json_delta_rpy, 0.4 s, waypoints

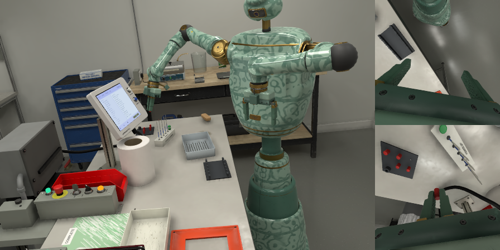R 259 -616 184, 34 -6 -94, 16 99 0, 11. L 321 134 273, 0 0 -100, 0 100 0, 110. Base. Camera 1387 789 769, -66 -66 -37, -67 73 -11

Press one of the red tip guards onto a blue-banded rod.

{"right": {"position": {"x": 38.7, "y": 82.5, "z": 3.8}, "rotation": {"roll": 0.8, "pitch": -0.4, "yaw": 0.0}, "grip": 0.01}, "left": {"position": {"x": 0.3, "y": -0.1, "z": 0.0}, "rotation": {"roll": -0.1, "pitch": 0.0, "yaw": 0.0}}, "base": {"forward": -0.6, "left": 0.2, "turn_left": 0.0}}
